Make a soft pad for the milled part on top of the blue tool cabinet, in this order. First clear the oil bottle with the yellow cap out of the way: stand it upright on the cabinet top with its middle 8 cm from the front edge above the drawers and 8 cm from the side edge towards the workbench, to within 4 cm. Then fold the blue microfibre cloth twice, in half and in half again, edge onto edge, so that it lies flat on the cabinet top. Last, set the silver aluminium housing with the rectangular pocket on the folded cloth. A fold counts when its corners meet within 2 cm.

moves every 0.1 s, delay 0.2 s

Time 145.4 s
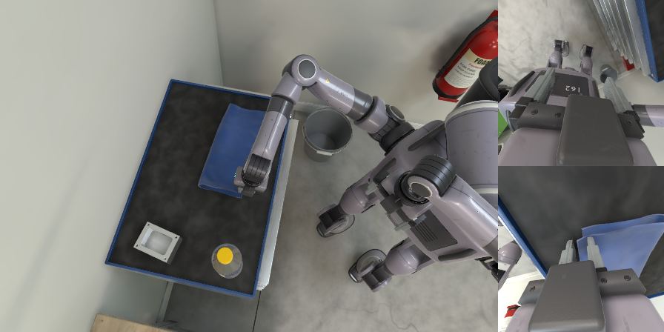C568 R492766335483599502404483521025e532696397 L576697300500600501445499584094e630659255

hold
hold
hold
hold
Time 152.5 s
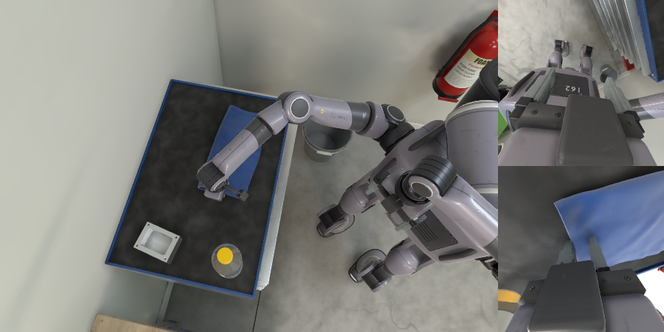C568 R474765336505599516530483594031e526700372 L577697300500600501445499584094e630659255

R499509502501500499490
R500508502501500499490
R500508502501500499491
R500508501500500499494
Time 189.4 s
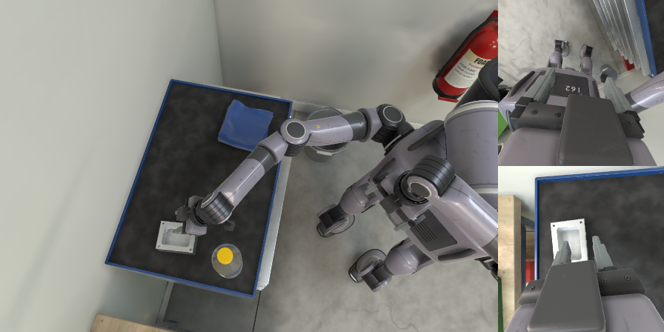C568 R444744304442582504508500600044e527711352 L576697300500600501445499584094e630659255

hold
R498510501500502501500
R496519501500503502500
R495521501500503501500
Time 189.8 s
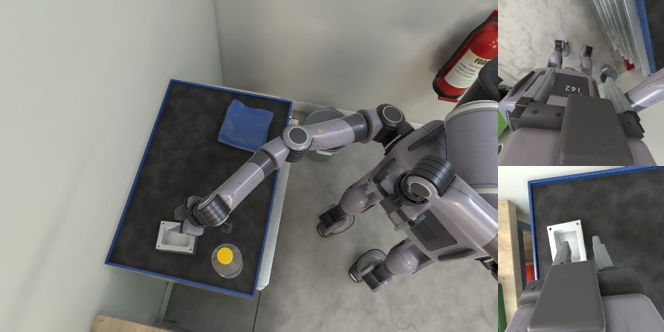C568 R444745304443582507512500599044e527711350 L576697300500600501445499584094e630659255

R496516500
R497514500
R497516500e501504501
R496518500
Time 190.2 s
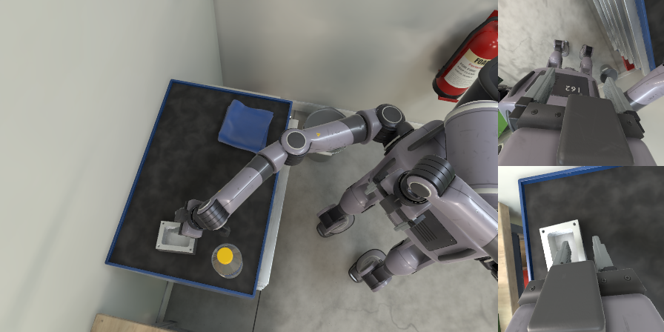C568 R442753305442581508514500599044e527715349 L576697300500600501445499584094e630659255

R496517500
R499512500
hold
hold
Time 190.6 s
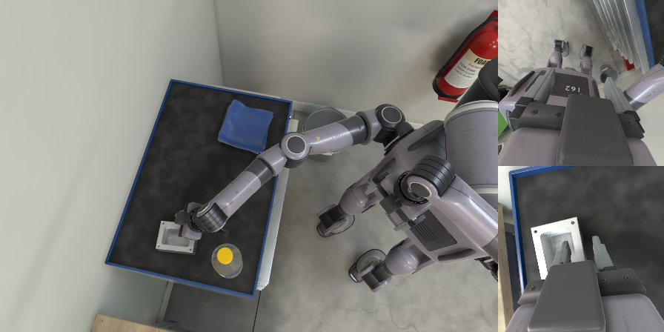C568 R441760305442581508514500599044e527718348 L576697300500600501445499584094e630659255

hold
R500500499500500500460
R500500500500500500460
R500500500500500500460
hold
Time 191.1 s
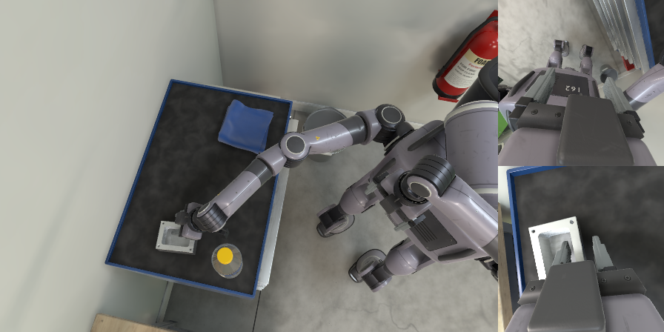C568 R441760305442581508514500599044e527718348 L576697300500600501445499584094e630659255

R500500500500500500465
hold
hold
hold
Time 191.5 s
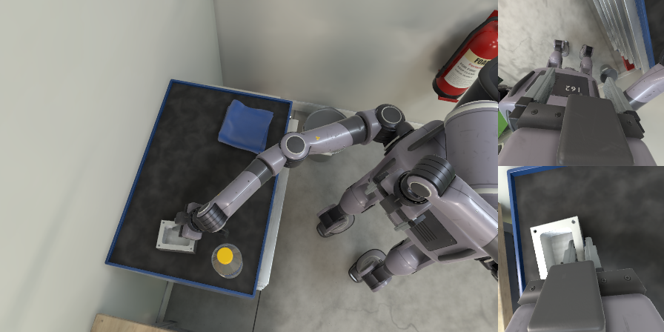C568 R441760305442581508514500599018e527718348 L576697300500600501445499584094e630659255

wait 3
R502484501
R504468502
R505456504
R509454507
R513463518499501501500
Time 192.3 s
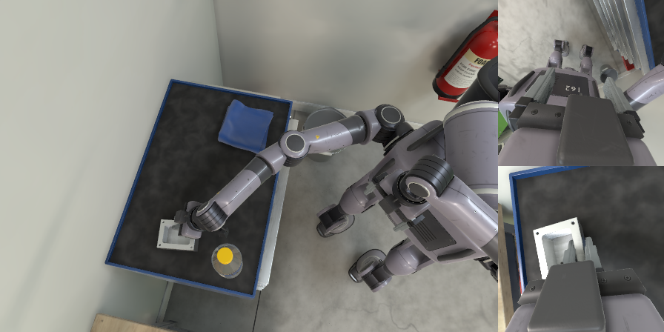C568 R442753306443581509514499599018e527713350 L576697300500600501445499584094e630659255

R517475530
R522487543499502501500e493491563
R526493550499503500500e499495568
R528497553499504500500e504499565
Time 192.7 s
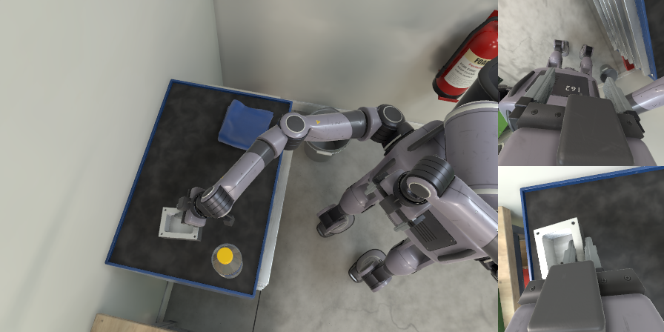C568 R448740315442581510515499599018e524708369 L576697300500600501445499584094e630659255

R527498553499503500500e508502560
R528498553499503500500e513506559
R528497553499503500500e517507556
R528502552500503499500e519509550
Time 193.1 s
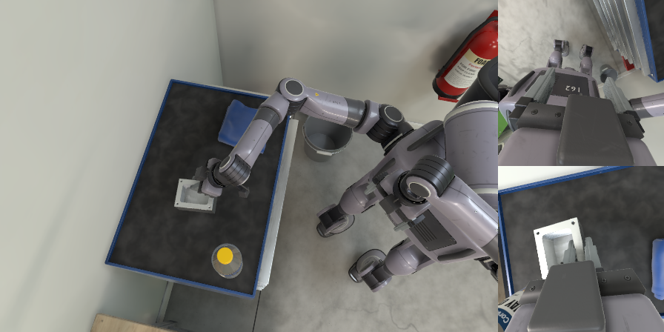C568 R458740336442581512519499598018e528708395 L576697300500600501445499584094e630659255

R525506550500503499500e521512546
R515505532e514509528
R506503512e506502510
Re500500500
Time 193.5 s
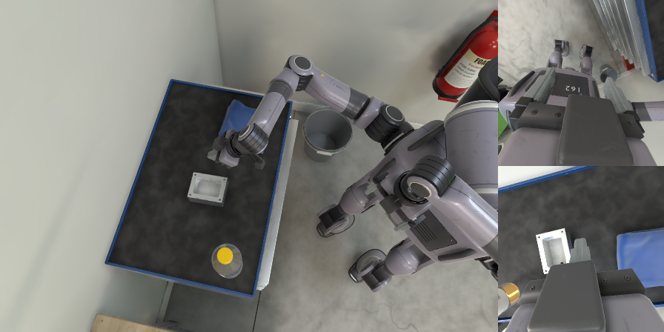C568 R469739357442580513523501597000e535712412 L576697301500600501445499584094e630659255

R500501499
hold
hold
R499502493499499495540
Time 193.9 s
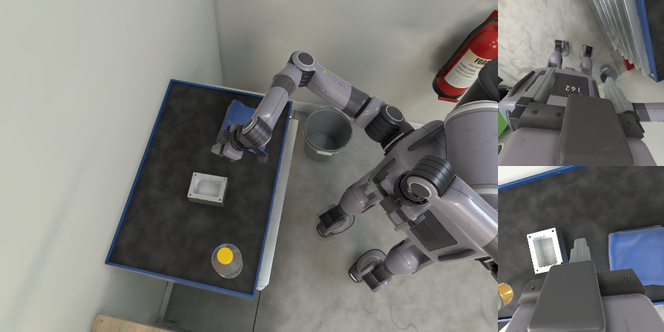C568 R470740358443581514523500597000e535712413 L576697301500600501445499584094e630659255

R498505485498499489540
R496508478497498483540
R496509474496497481540
R496508474496498481532
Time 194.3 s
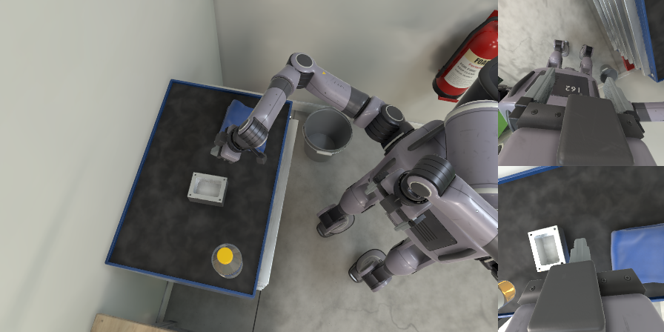C568 R469741354451587511522500597000e532710406 L576697301500600501445499584094e630659255

R496507477496498482500
R497506481497498485500
R498504486498498490500
R499501493499499495500
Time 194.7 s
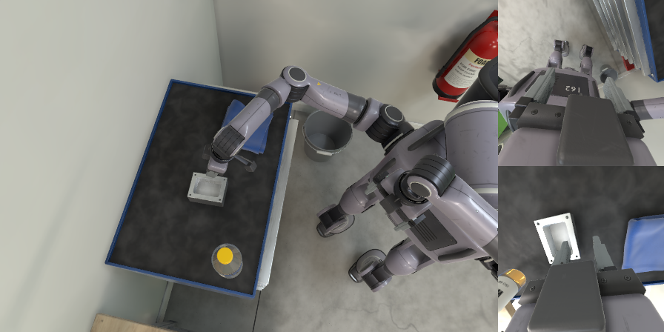C568 R467745344476597505519500598044e527709392 L576697300500600501445499584094e630659255

R500500498
hold
hold
R498512500
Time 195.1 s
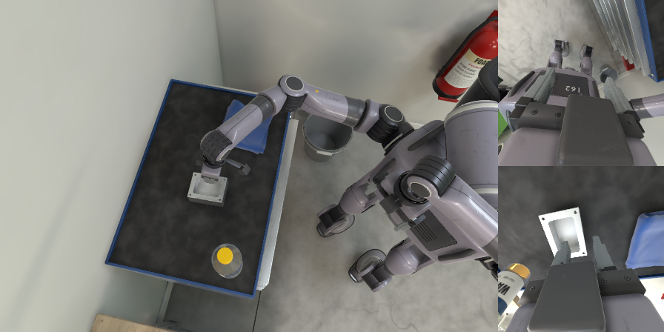C568 R467745341483599503518500598044e526709389 L576697300500600501445499584094e630659255

R496523500
R495524501
R496519501
R496519501
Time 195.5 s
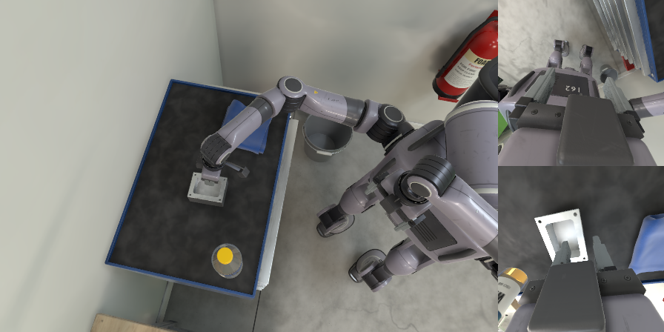C568 R466752341483598504518499598044e525712389 L576697301500600501445499584094e630659255

R496521501e501505503
R497514501
hold
hold
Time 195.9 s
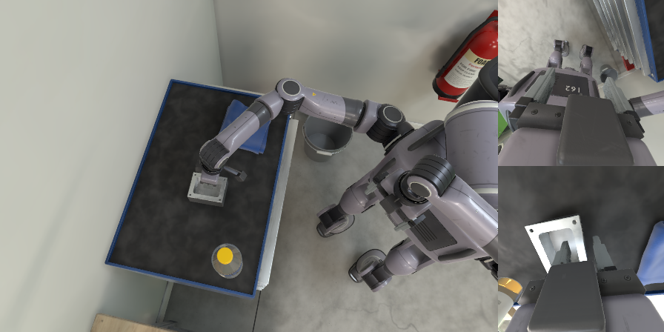C568 R464760342483598504518499598044e525714390 L576697301500600501445499584094e630659255

hold
R500500500500500500460
R500500500500500500460
R500500500500500500460
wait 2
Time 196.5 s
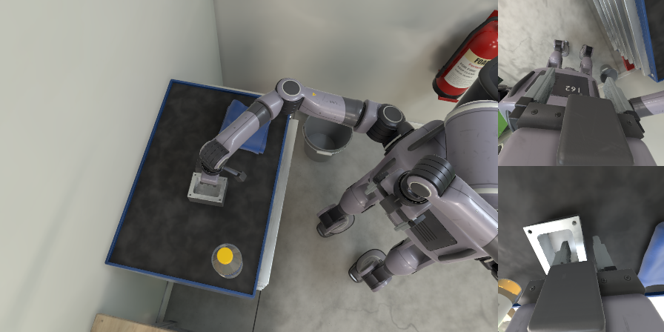C568 R464760342483598503518500598044e525714390 L576697300500600501445499584094e630659255

R500500500500500500482
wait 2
R500485500
R500469500
R501457501
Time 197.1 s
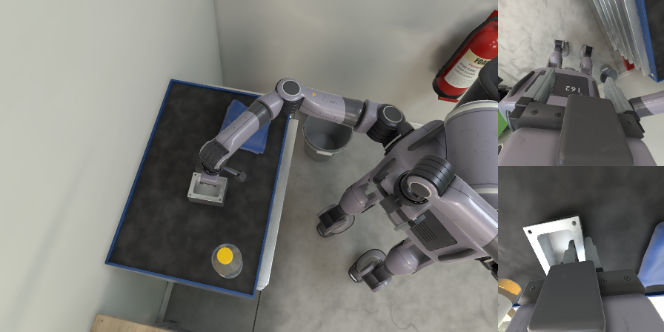C568 R464759342483599504518499598018e525714390 L576697300500600501445499584094e630659255

R504457505
R508463515
R513473527499502501500
R519485538499503501500
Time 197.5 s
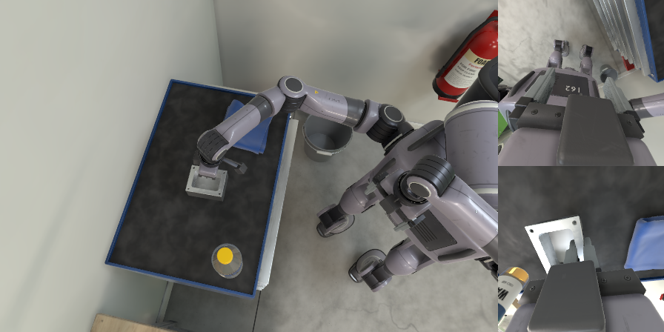C568 R466743345483599504518499598014e526708390 L576697300500600501445499584094e630659255

R524494546499504500500e518505548
R525497550499504500500e522508549
R526498551499503500500e524511546
R526498551499503500500e526514543
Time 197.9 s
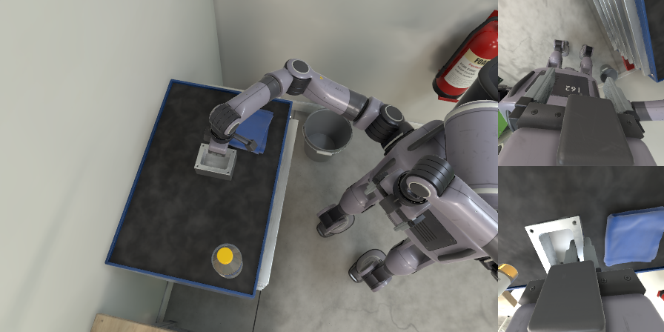C568 R474740363483598505522499597014e533710408 L576697301500600501445499584094e630659255

R525497550499504500500e528514539
R525497550499504500500
R524499548499503500500
R520503538499503500500
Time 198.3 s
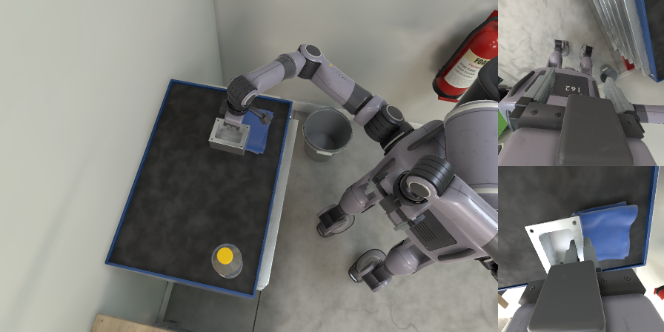C568 R485740385483598506527499596014e544716425 L576697301500600501445499584094e630659255

R514508527
R508514514
R504520506
R502522501
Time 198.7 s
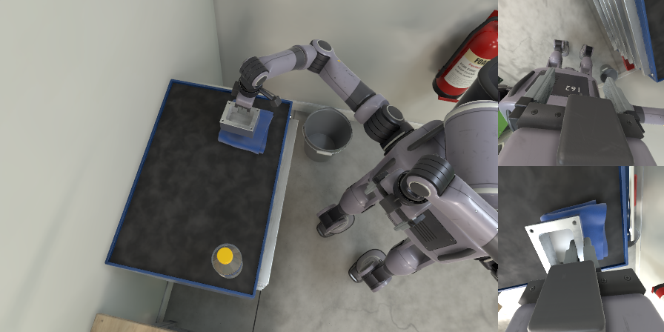C568 R491745397483598506530499595014e553722433 L576697301500600501445499584094e630659255

R501520500
R501516499
R501511500
R501505499
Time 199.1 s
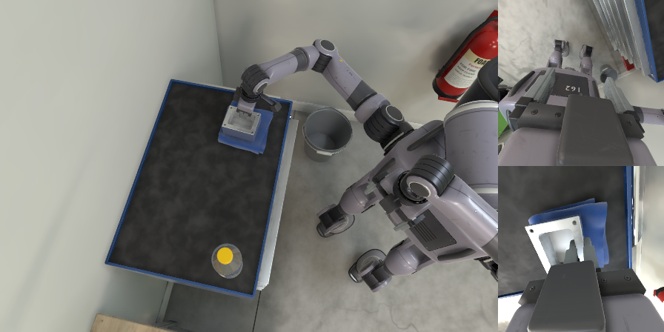C568 R492754398484598506530499595014e556724435 L576697301500600501445499584094e630659255

hold
R500502500
hold
R500504500500500499526
hold
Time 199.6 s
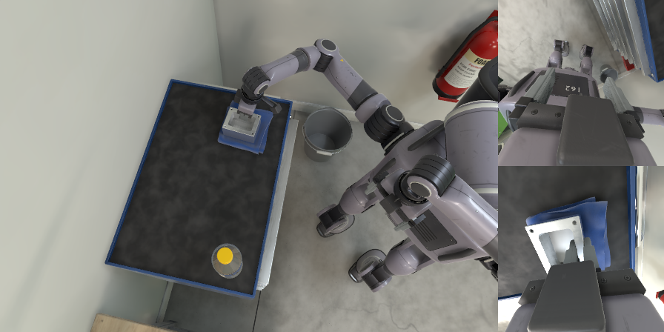C568 R492755398483598505530500595014e557724435 L576697300500600501445499584094e630659255

hold
hold
hold
hold
